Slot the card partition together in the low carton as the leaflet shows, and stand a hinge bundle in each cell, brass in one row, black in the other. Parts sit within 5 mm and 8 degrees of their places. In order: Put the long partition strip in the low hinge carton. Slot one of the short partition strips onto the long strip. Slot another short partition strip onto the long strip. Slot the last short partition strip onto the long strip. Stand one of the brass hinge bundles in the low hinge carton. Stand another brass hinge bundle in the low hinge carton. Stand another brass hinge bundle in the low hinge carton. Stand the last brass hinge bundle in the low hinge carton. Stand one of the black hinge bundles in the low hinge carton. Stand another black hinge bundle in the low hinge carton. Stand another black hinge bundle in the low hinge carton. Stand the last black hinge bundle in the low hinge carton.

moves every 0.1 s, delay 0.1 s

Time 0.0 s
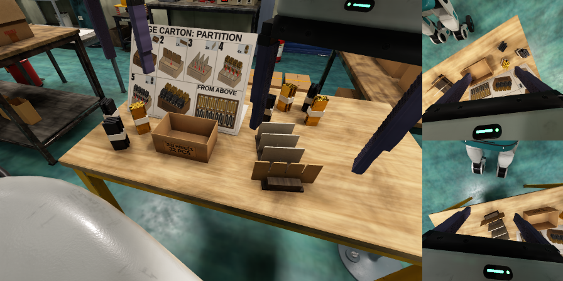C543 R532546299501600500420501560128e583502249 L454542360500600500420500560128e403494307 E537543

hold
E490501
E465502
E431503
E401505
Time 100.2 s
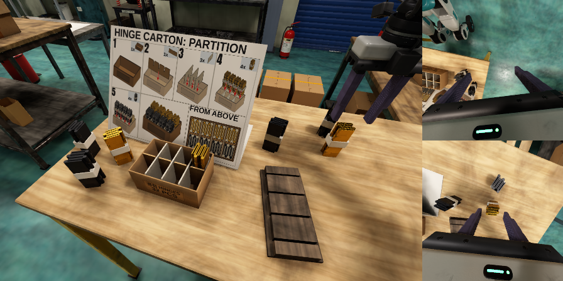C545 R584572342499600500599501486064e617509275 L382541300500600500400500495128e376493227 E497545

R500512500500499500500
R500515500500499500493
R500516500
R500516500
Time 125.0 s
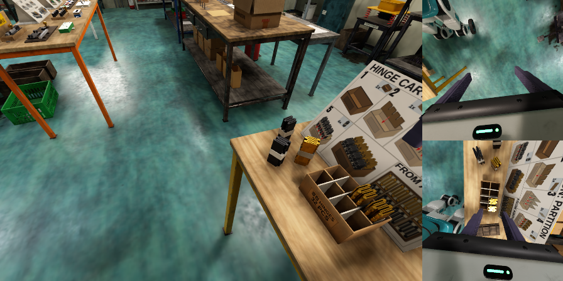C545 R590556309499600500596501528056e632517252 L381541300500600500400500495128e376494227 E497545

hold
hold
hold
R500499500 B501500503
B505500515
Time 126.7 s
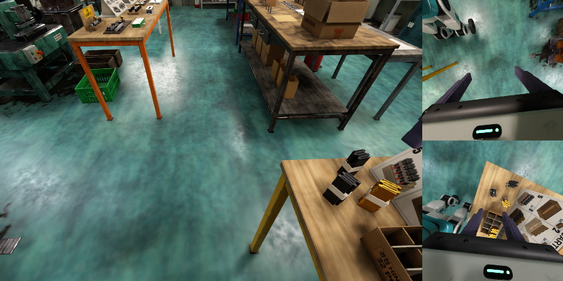C545 R590556309499600500596501527056e632516253 L381541300501600501400501495128e376494228 E497545

B549500501
B556500501
B561500500
B565500500
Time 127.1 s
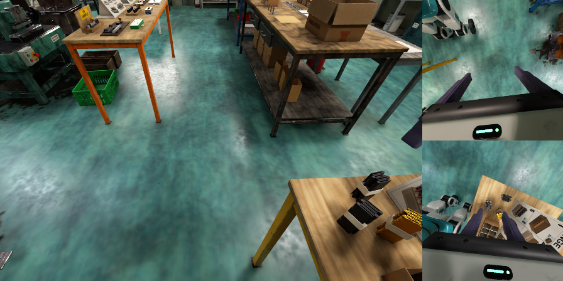C545 R590556309499600500596501527056e632516253 L381541300501600500400501495128e376494227 E497545

B566500501
B566500501
B564500500
B560500500
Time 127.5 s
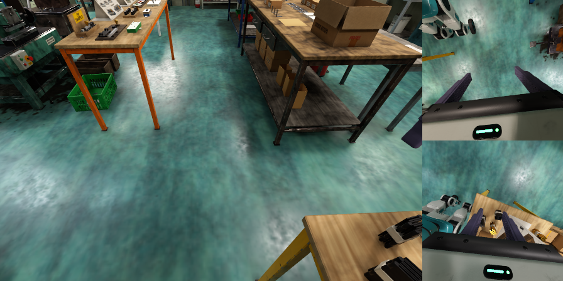C545 R590556309499600500596501527056e632516252 L381541300501600500400501495128e376493227 E497545

B554500500
B547500500
B539500500
B530500501
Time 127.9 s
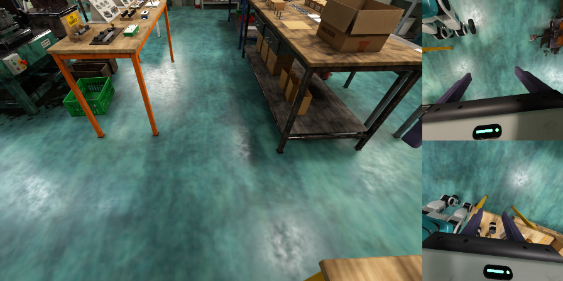C545 R590556309499600500596501527056e632516252 L381541300501600500400501495128e376493227 E497545

B520500500
hold
hold
hold
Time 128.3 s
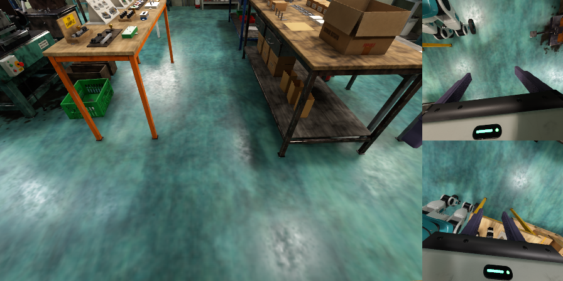C545 R590556309499600500596501527056e632516252 L381541300501600500400501495128e376493227 E497545

hold
hold
hold
hold
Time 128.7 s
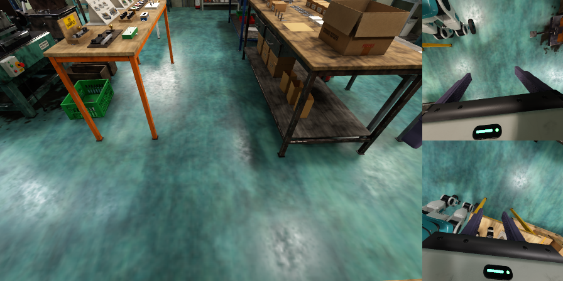C545 R590556309499600500596501527056e632516252 L381541300501600500400501495128e376493227 E497545

hold
hold
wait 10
R499501500500500501500
R499502501500500502500
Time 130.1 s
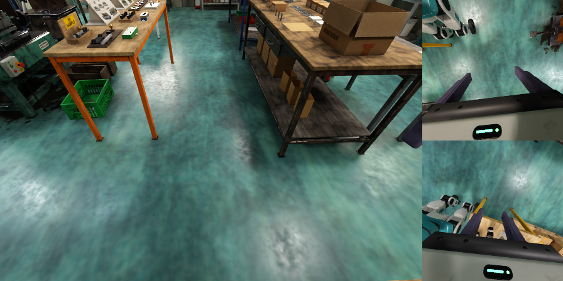C545 R590556309499600500596501527056e632516252 L381541300501600500400501495128e376493227 E497545

R498503501500500503500
R497504501499500504500
R497505502499500505500e502509501
R497507502500500505500e503513500
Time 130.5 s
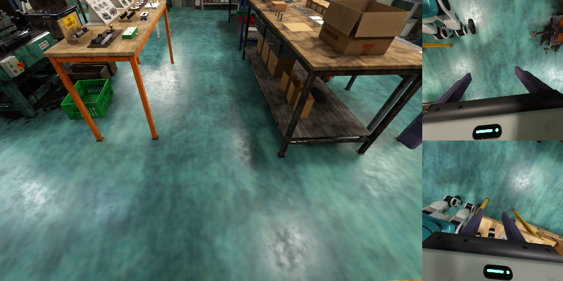C545 R589557309495600499596505527056e633517252 L381541300501600500400501495128e376493227 E497545

R497508502500501506500e503513499
R497507502500501508500e503512497
R498507502499501509500e504513495
R499508502499502509500e504513494
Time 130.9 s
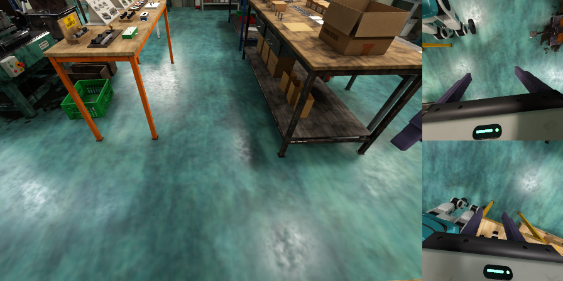C545 R588560310485599499595514527056e634523251 L381541300501600500400501495128e376493227 E497545

R500509502500503509500e504514493
R502508501500504509500e505516490
R504507501500504509500e504512489
R507507502501505509500e505511487
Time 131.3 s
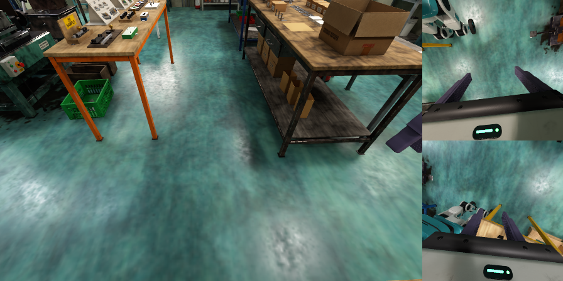C545 R588564311472596499593528522056e636529248 L381541300501600500400501495128e376493227 E497545

R510506502501506508500e505510484
R513506501501507507500e504508483
R515504500502507507500
R517503500502508506500
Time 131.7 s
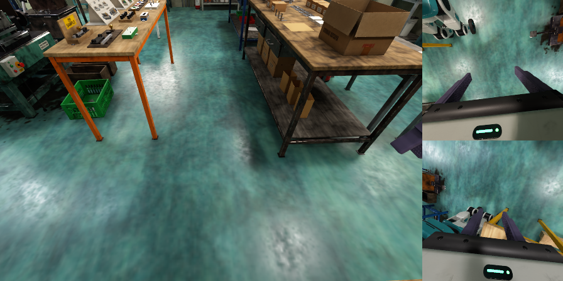C545 R592567311460592503591539515056e638533242 L381541300501600500400501495128e376493227 E497545

R520502500502509504500e502501481
R523500498501509502500e501500482
R526499496501509501500e501491480 Le500499500
R528498494500510499500e499487480
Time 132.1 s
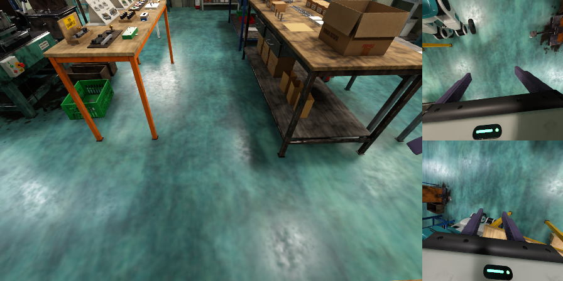C545 R601568311455588511589545504056e639535233 L381542300501600500400501495128e376494227 E497545

R533496492498512497500e498481479
R536492489497513496500e498479481
R534490487495513494500e497478485
R529489487494512494500e496477488
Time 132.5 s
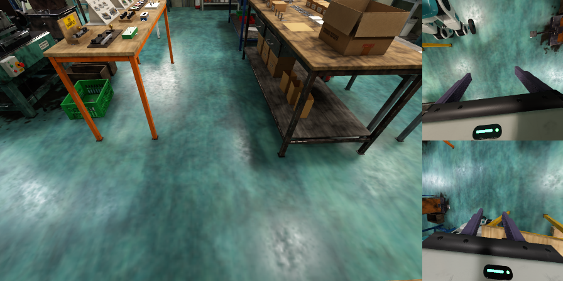C545 R613566308459590516590543489056e638528225 L381541300501600500400501495128e376493227 E497545

R525489488494511493500e495476490
R523487489494510492500e495477494
R520486490494509492500e494476498
R516485493495507493500e493476499
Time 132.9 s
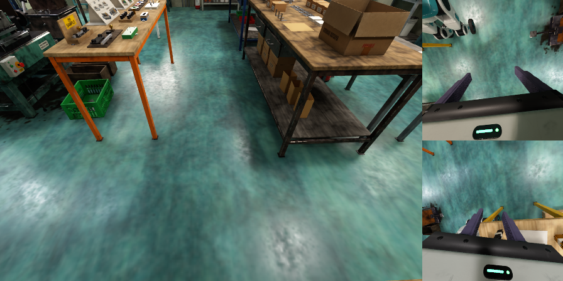C545 R625561303471595514590532470056e637518221 L381541300501600500400501495128e376493227 E497545

R513484495495506493500e493478503
R510485497495506493500e493479505
R507486499496505493500e493481506
R504486501496503493500
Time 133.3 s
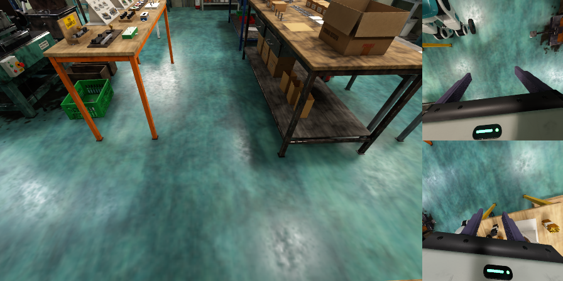C545 R631554300483598508589519459056e633508222 L381541300501600500400501495128e376493227 E497545

R502487502496503494500
R500489503497502495500
R499491503498501495500
R499492504498501496500
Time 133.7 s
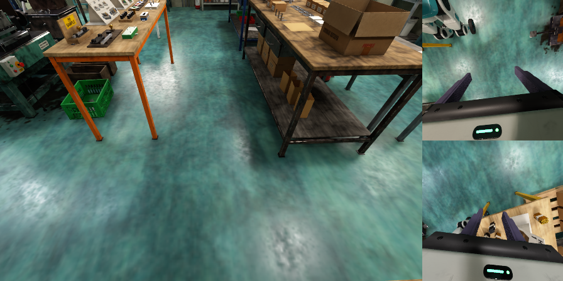C545 R632548301493600503589508455056e630500226 L381541300500600500400501495128e376493227 E497545

R498493504498501497500e497493507
R498495503499501497500e498496506
R499497502
R499498501499500499500
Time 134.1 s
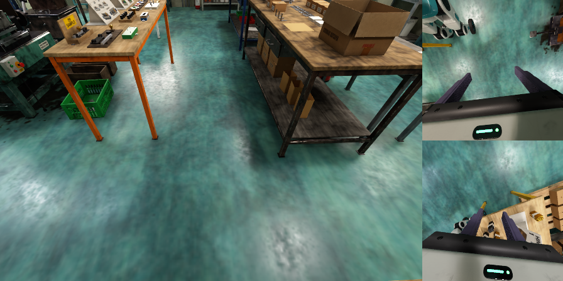C545 R631545303498600501588502453056e628497229 L381541300500600500400500495128e376493227 E497545

R500499501
R500500501500500500500
hold
hold
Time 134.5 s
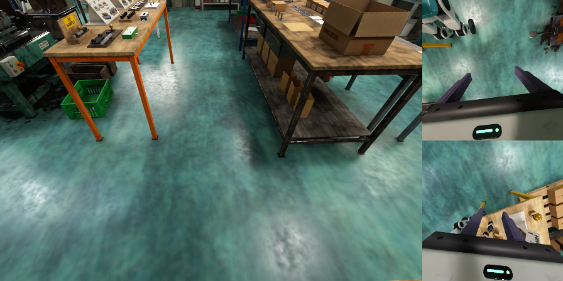C545 R631545303499600500588500453056e628496230 L381541300501600500400501495128e376493227 E497545

hold
R504500496500502500500
R509501492500504500500e499498492
R514502488500507500500e497495488
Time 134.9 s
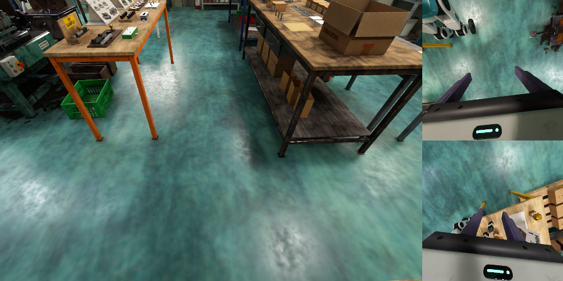C545 R631544302499600500588501452056e628496229 L381541300501600500400501495128e376493227 E497545

R519501484500509500500e499498486
R524502480500511500500
R528504478500513500500e498500483
R531503475500514500500e494494483
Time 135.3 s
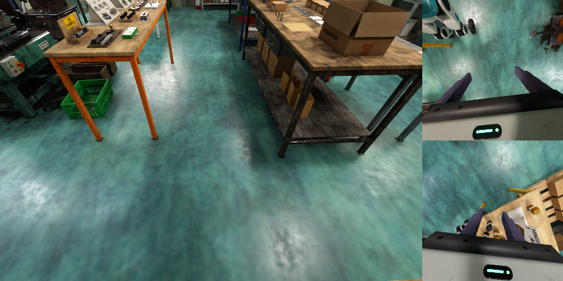C545 R640546296499600500581501441056e628496223 L381541300501600500400501495128e376493227 E497545

R531500474499514499500
R530501474499514499500
R531503474499515499500
R531502474500514500500
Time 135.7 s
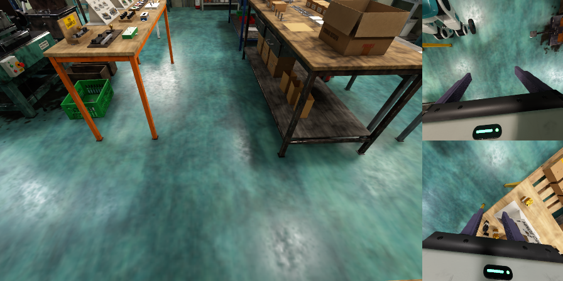C545 R653546285499600501566501425056e626495216 L381541300501600500400501495128e376493227 E497545

R530502474500514500500
R529502474499514499500
R528502474499514499500
R528502474499514499500
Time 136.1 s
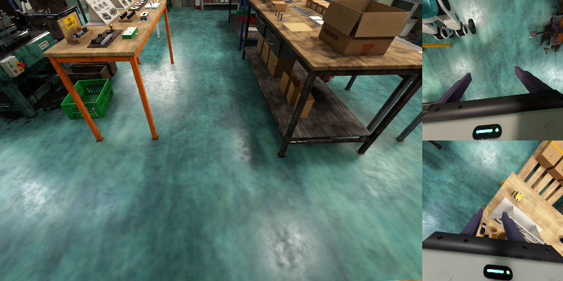C545 R666548273499600501548501412056e626497212 L381541300501600500400501495128e376493227 E497545

R528503474500514499497
R528503474500514500500
R528503473499514500500
R528504472499514499500
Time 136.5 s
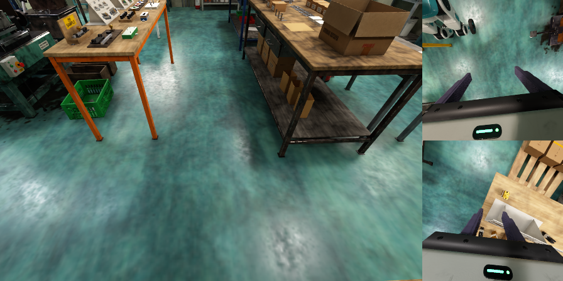C545 R679549262499600501528502404053e626498210 L381541300501600500400501495128e376493227 E497545

R527507473499513499500
R520519480500508499500
R513531489
R507536495
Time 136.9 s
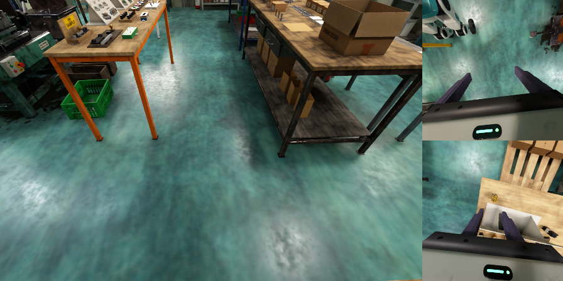C545 R690553251499600501511501401053e628501210 L381541300501600500400501495128e376493227 E497545

R502536499
R500532501
R501528501
R501521500
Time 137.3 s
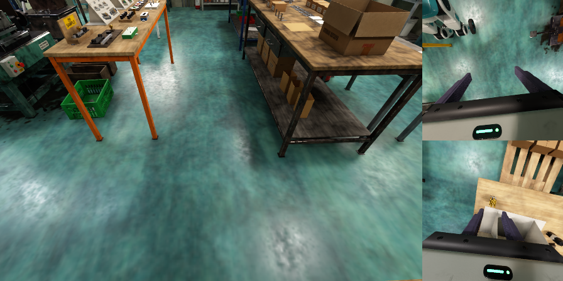C545 R692568250500600501511501401053e629506207 L381541300501600500400501495128e376493227 E497545

R500515499
R499507499
hold
R500500500
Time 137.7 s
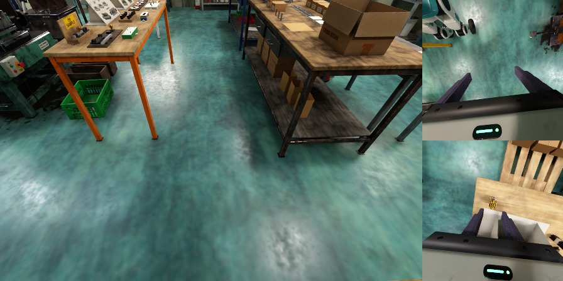C545 R692576250500600501511501401053e630508206 L381541300501600500400501495128e376493227 E497545

hold
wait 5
R501504500
R501508500500501500497
R502513501
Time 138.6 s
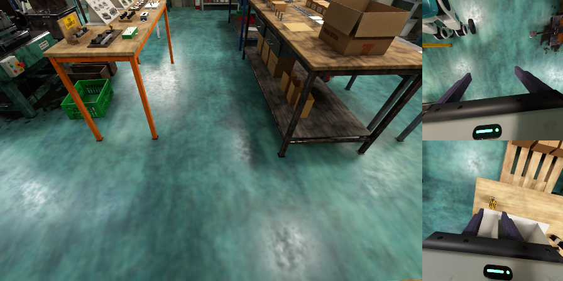C545 R692576250500600501511501401053e630508206 L381541300501600500400501495128e376493227 E497545

R502517501
R500522501500501500500
R499526501500501500497
R500527500500501500500
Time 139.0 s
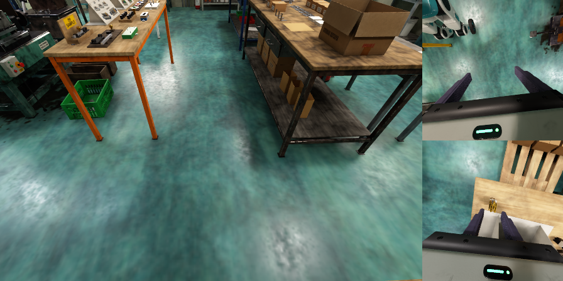C545 R692584250500600501509501400050e631510206 L381541300501600500400501495128e376493227 E497545

R501527500
R500527500e504511500
R499527500
R500523499
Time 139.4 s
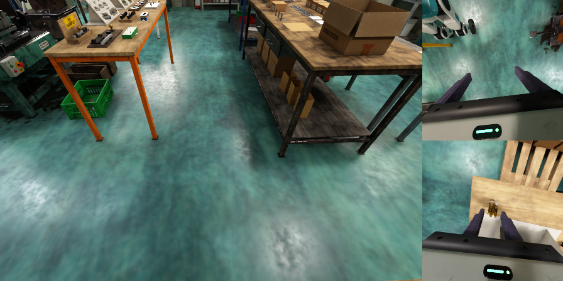C545 R692596250500600501508501400049e632514206 L381541300501600500400501495128e376493227 E497545

R500518499500500500497
R500514500
R500510500
R500505500
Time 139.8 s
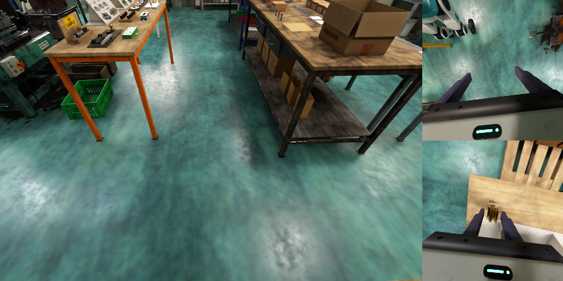C545 R692604250499600501508501400049e633517207 L381541300501600500400501495128e376493227 E497545

hold
hold
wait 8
R500500500500500500460
R500500500500500500460
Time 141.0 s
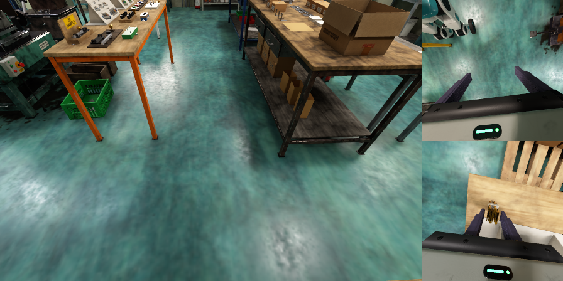C545 R692606250500600501508501400046e634517207 L381541300501600500400501495128e376493227 E497545

R500500500500500500460
hold
R500500500500500500460
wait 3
R500495500
